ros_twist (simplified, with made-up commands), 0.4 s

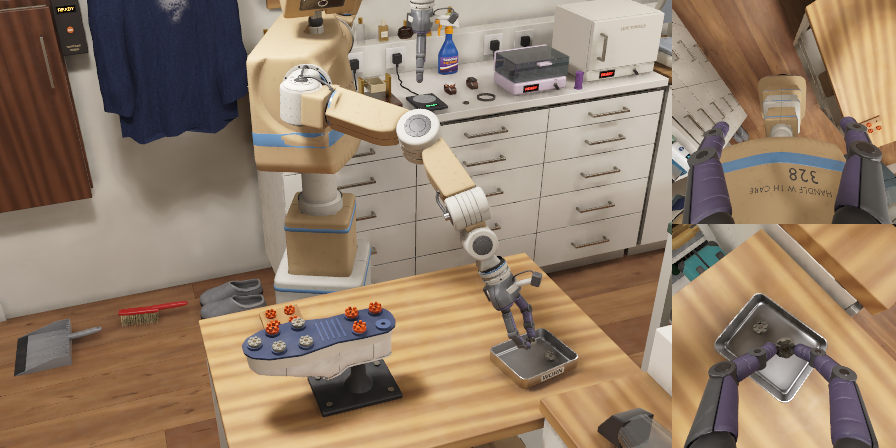R 534 -588 879, 47 -17 -87, -34 -94 0, 19, tips 0 -17 146, 0 19 146. L 283 -28 1268, 0 0 -100, 0 -100 0, 126, tips 0 75 146, 0 -74 147. Base. Camera 361 -1873 1880, -14 86 -50, 99 14 -4

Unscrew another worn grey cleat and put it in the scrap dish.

right_twist: {linear: {x: 0.038, y: 0.006, z: -0.111}, angular: {x: 0.00, y: -0.04, z: -0.02}}
right_gripper: {position: 0.004}
right_thumb: {thumb_x: 0.000, thumb_y: 0.000, thumb_z: 0.000}
right_index: {index_x: 0.000, index_y: 0.000, index_z: 0.000}
left_twist: {linear: {x: -0.001, y: -0.001, z: 0.000}, angular: {x: 0.00, y: 0.00, z: 0.00}}
left_gripper: {position: 0.126}
left_thumb: {thumb_x: 0.000, thumb_y: 0.000, thumb_z: 0.000}
left_index: {index_x: 0.000, index_y: 0.000, index_z: 0.000}
cmd_vel: {linear: {x: 0.000, y: 0.000}, angular: {z: 0.000}}
